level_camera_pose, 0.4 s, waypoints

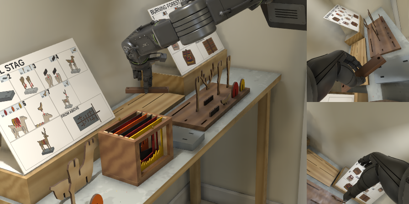R 109 244 1818, 0 100 0, -82 0 57, 81, tips 13 -10 103, 18 89 104, 3 89 105, -11 90 102, -24 88 86. L -50 565 1510, 0 100 0, -8 0 -100, 19, tips 12 -22 105, 20 -53 106, 5 -53 105, -8 -35 47, -18 -35 43. Base. Camera 763, -2 38 93, 100 5 0
R527561704500600500418500557081t500500500i500500500m500500500r500500500l500500500 L488641628500600500492500400019t500500500i500500500m500500500r500500500l500500500 B500500500

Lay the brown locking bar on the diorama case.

L481643597500600501453501412005t502481494i498511496m500508497l501501501
